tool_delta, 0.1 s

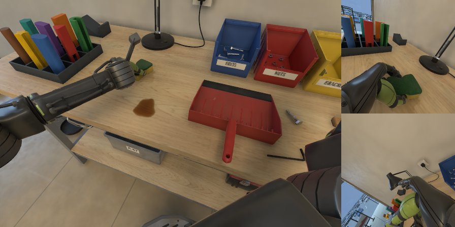R 32 -21 340, -95 4 30, 30 3 95, 96, tips 15 -12 123, 21 106 124, 4 106 125, -13 107 122, -28 104 102. L -134 374 548, 40 66 63, 82 4 -57, 45, tips 16 -14 125, 24 -74 126, 6 -75 126, -10 -41 65, -22 -40 58. Camera 395, 0 76 65, 100 0 0

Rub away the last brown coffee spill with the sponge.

R500501500500500500500 L497514498500500500485t499494500i500502500m500503500r500500499l501500499
